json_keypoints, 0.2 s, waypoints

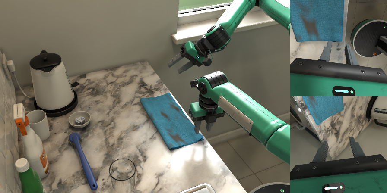R 482 -533 1052, 63 -34 -70, 75 0 67, 56. L 512 -246 971, -1 -7 -100, -99 14 0, 34. Camera 964 335 1697, -28 -72 -63, -93 37 0
{"right": {"points": [407.0, -492.1, 1136.6, 453.8, -532.7, 1027.0, 510.5, -532.9, 1077.8]}, "left": {"points": [513.1, -238.2, 1090.7, 485.3, -242.4, 970.9, 539.0, -250.1, 971.0]}}

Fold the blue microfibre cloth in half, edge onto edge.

{"right": {"points": [407.1, -492.2, 1136.4, 453.9, -532.8, 1026.8, 510.7, -533.0, 1077.6]}, "left": {"points": [514.7, -235.1, 1099.6, 486.9, -239.5, 979.8, 540.6, -247.1, 979.9]}}
